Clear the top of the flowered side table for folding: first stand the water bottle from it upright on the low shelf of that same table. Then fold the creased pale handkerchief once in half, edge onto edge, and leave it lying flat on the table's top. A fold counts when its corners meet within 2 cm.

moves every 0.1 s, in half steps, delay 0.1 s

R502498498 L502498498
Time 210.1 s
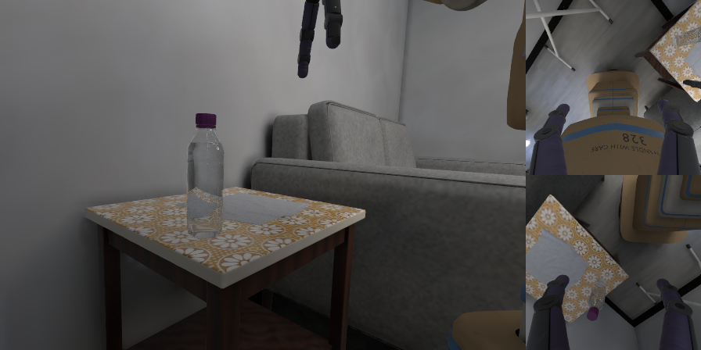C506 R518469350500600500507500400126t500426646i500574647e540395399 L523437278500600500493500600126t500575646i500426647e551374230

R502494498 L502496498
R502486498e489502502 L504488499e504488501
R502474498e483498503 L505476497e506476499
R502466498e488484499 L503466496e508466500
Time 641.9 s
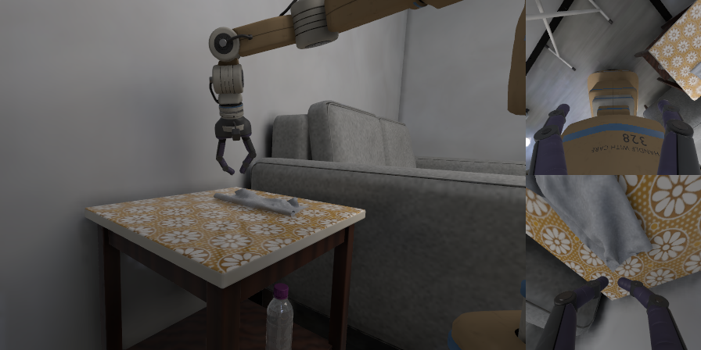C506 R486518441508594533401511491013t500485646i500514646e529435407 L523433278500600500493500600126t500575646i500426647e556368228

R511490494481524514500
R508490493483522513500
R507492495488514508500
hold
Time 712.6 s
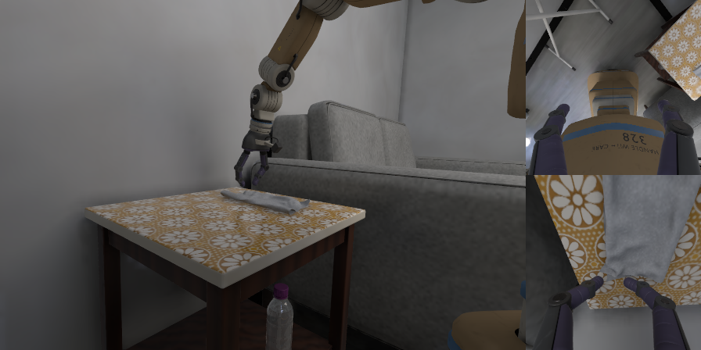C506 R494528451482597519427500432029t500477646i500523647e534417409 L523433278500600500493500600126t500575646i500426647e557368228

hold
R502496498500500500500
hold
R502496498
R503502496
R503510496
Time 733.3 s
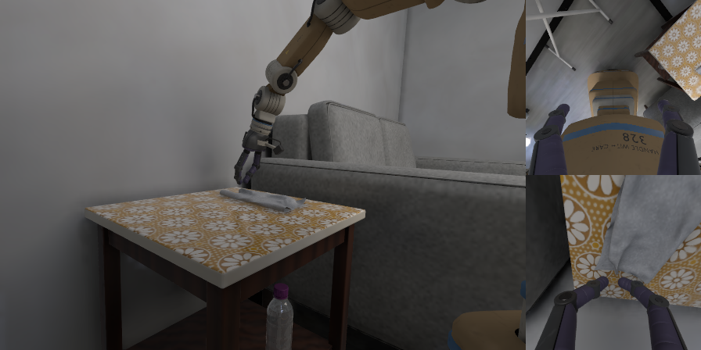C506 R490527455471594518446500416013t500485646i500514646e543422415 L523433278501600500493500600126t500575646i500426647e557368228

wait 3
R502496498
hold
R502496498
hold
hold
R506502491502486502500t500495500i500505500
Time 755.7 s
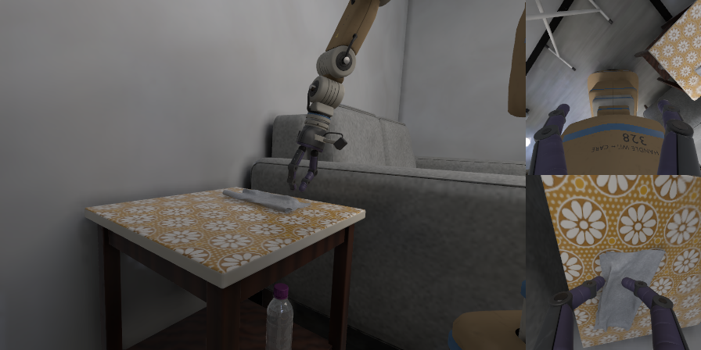C506 R526525423476597498435482426028t500477646i500522647e565405416 L523433278500600500493500600126t500575646i500426647e556368228

R467462513508500493500t500464500i500537500
R462454515508500493500t500471500i500534499
R463450513508500493500t500481499
R463448509508500493500t500492499
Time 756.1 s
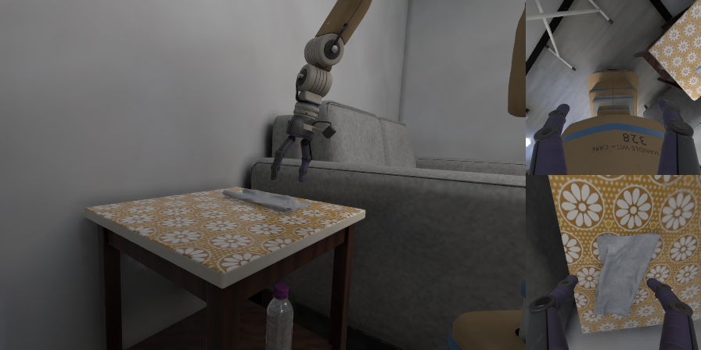C506 R519518426479598502435488425114t500434647i500564648e562401414 L523433278500600500493500600126t500575646i500426647e556368228

R464444505506500493500t500497499
R465444501506500493500t500499500e470472475
R468444497504498493500e471470473
R468444495503498495500e475474474
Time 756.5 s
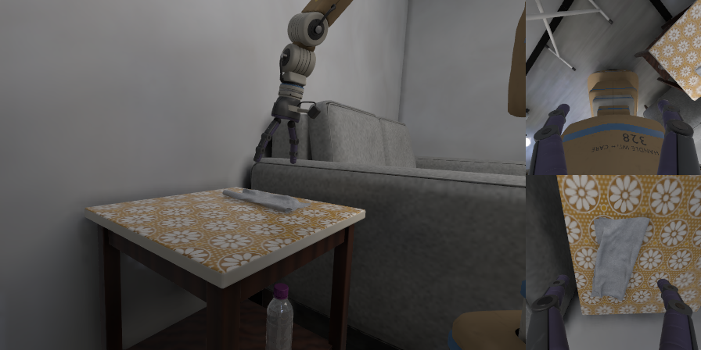C506 R510506427485599507435496425126t500425646i500575647e556393408 L523433278500600500493500600126t500575646i500426647e556368228

R470444496503500496500e477476475
R475450495501500496500
R478456495501500496500
R487470495
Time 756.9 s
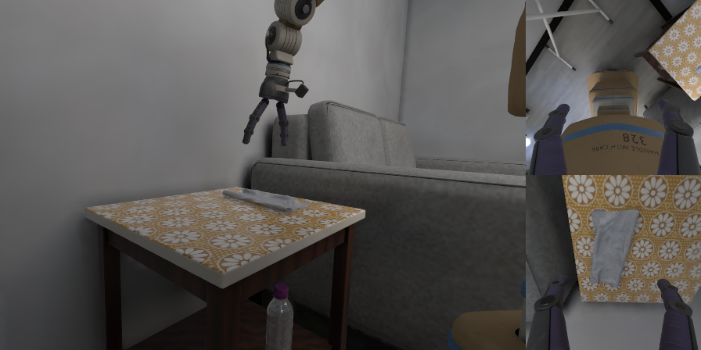C506 R505497427488599509435499424126t500425646i500575647e554389404 L523433278500600500493500600126t500575646i500426647e556368228

R495486497500500498500
R500494498
hold
hold
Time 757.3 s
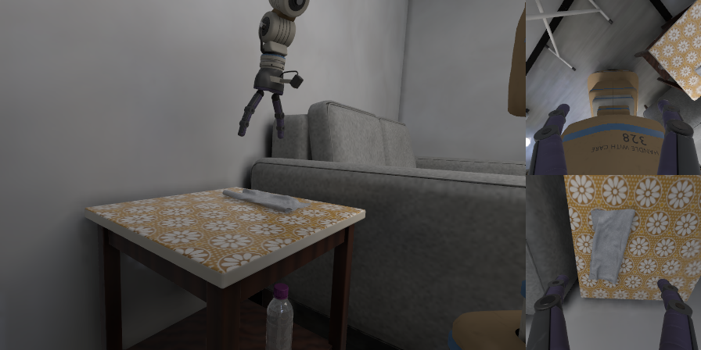C506 R503493426490599509435500424126t500425646i500575647e552387402 L523433278500600500493500600126t500575646i500426647e556368228

hold
hold
hold
hold
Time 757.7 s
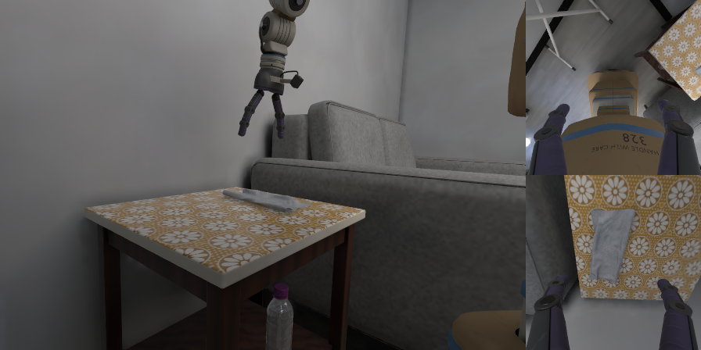C506 R503493426490599509435500424126t500425646i500575647e552387402 L523433278500600500493500600126t500575646i500426647e556368228

hold
hold
hold
hold
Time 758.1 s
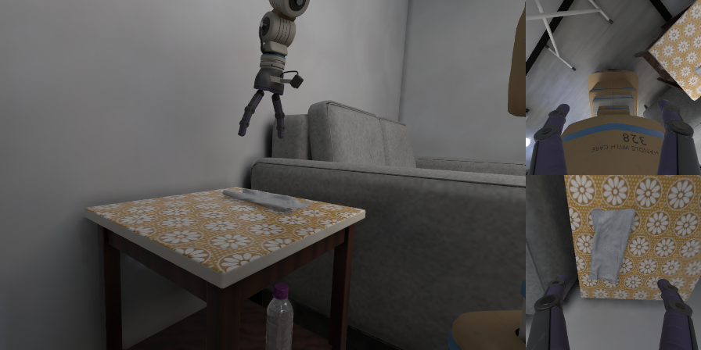C506 R503493426490599509435500424126t500425646i500575647e552387402 L523433278500600500493500600126t500575646i500426647e556368228

done
